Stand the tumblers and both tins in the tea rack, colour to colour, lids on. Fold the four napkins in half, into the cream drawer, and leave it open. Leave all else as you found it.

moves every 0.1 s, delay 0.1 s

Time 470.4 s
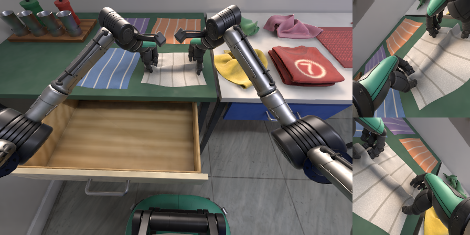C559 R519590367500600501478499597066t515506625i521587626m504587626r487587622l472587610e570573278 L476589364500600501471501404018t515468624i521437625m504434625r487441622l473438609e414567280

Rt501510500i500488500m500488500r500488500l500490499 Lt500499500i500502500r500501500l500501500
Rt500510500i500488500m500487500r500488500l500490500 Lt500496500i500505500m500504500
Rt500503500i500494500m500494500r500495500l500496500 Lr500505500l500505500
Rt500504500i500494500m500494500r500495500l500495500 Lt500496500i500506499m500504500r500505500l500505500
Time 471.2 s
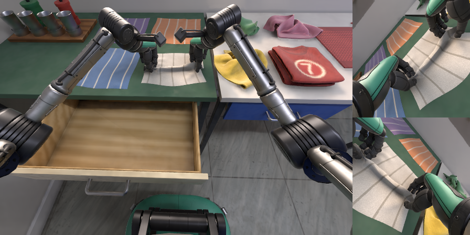C559 R519589367500600501478499597027t514521625i521563626m504563626r487564622l472565609e570572278 L476589364500600501471501404007t515465624i521444625m504441625r487445622l472443609e414567280

Ri500495500m500494500r500495500l500494500 Lt500494500i500506500m500505500r500506500l500505500
Rt500507500i500496500m500495500r500495500l501494500 Lt500493499i500506499m500505500l501505500
Rt500506500i500496500m500495500r500495500l501494500 Lt500491499i500507498m500505500
R500500500t500507500i500495500m500495500r500495500l500494500 Lt500493499i500503499m500505500
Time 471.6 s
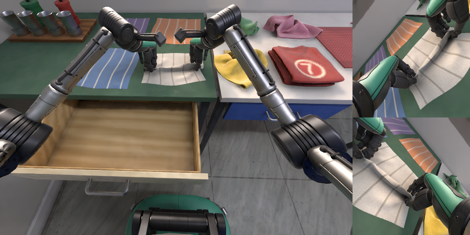C559 R519590367500600501478499597014t515527625i521556625m504556626r487558622l472558609e570572278 L476589364500600501471501404000t515463626i521448626m504447626r487452622l472449609e414567280

Rt500508499i500496500m500495500r500494500l500494500 Lt500494498m500502499
Rt500507500i500495500m500495500r500494500l500495500 Lt501484495i499509497m500504498
Rt500507499i500495499m500495499r500494500 Lt502476491i498513495m501506497
Rt500507500i500495499 Lt503472488i498516493m501507496
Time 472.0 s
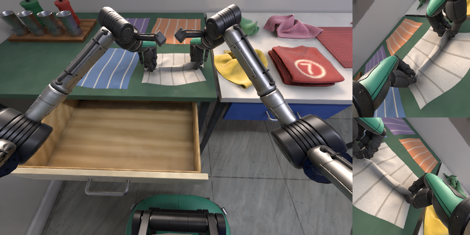C559 R519589367500600501478499597001t515535625i521551626m504550626r487550622l472550610e570572278 L476589364500600501471501404000t515461626i522448626m504450626r487453622l473451609e414567280

Rt500508499
Rt500507498i499497499
Rt501516494i498491496m500493497
Rt502524491i498487495m501491496
Rt503527489i498486494m501491496 Li497515494
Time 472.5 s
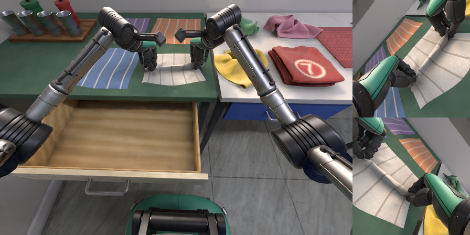C559 R519589367500600501477499597000t515537625i521550626m503549626r487547622l472549610e570572278 L476589364500600501471501404000t515459625i523448626m504449625r487453622l473451609e414567280

R500501500
Ri500485494m501491495
Li497515494
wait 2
R500500500 L500500500
R501498500 L501497500
